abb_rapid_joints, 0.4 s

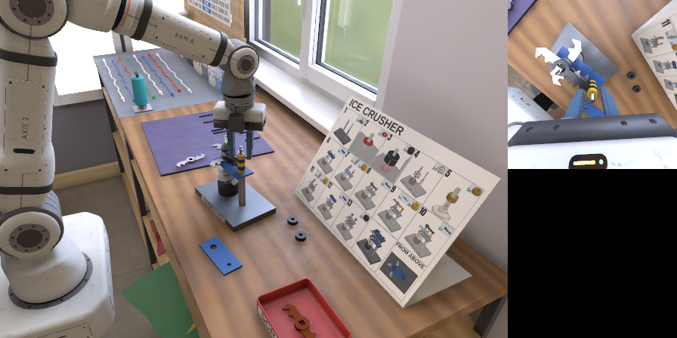R joints -8 11 107 0 61 -52, 515 63 176, 1 0 -100, 86 -51 1, 30. Torso joints 405. Camera 266 -694 643, 29 79 -54, 94 -35 0
MoveAbsJ [-7.8,10.9,107.3,0.1,61.2,-51.6], vmax, fine, tool0;
g_MoveTo 29.7;
Set_torso [404.9];

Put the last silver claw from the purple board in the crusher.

MoveAbsJ [-7.9,10.3,106.1,-0.1,63.0,-51.5], vmax, fine, tool0;
